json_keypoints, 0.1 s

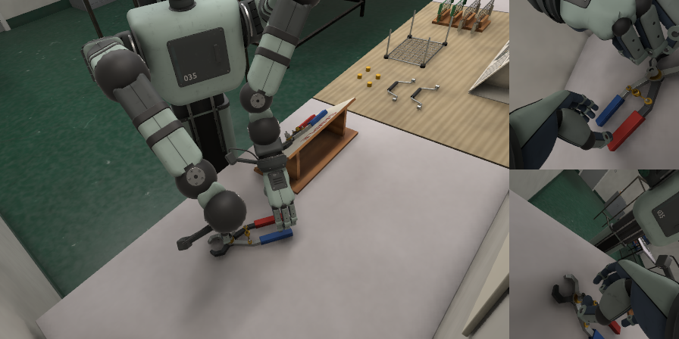R 492 -104 56, -1 1 -100, -99 11 1, 15, tips 14 20 91, 14 59 92, 6 37 62, -8 34 55. L 505 22 43, 2 1 -100, -99 15 -2, 40, tips 13 -14 105, 18 -70 106, 3 -64 105, -10 -65 102. Base. Camera 966 -157 675, -69 21 -69, 39 92 -11
{"right": {"points": [493.6, -105.2, 176.2, 509.5, -106.0, 56.0, 474.9, -102.3, 56.4], "thumb": [13.9, 20.4, 90.8], "index": [14.4, 58.6, 91.7], "middle": [5.6, 37.0, 62.1], "ring": [-8.3, 33.9, 55.3]}, "left": {"points": [502.5, 21.3, 163.2, 475.3, 26.8, 42.7, 534.7, 18.1, 43.8], "thumb": [12.7, -14.5, 104.7], "index": [17.7, -70.5, 105.7], "middle": [3.5, -63.7, 105.3], "ring": [-10.4, -64.9, 102.2]}, "base": [0.0, 0.0, 0.000]}

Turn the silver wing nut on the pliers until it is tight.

{"right": {"points": [493.3, -104.7, 169.2, 509.3, -104.6, 49.1, 475.0, -103.5, 49.4], "thumb": [13.7, 20.2, 90.8], "index": [14.5, 58.9, 90.9], "middle": [5.6, 36.9, 61.3], "ring": [-8.3, 33.8, 54.9]}, "left": {"points": [502.6, 21.1, 163.2, 478.4, 26.2, 42.7, 531.7, 18.4, 43.8], "thumb": [12.7, -18.1, 104.2], "index": [17.7, -69.5, 105.2], "middle": [3.5, -62.7, 105.3], "ring": [-10.4, -64.7, 102.2]}, "base": [0.1, 0.0, 0.000]}
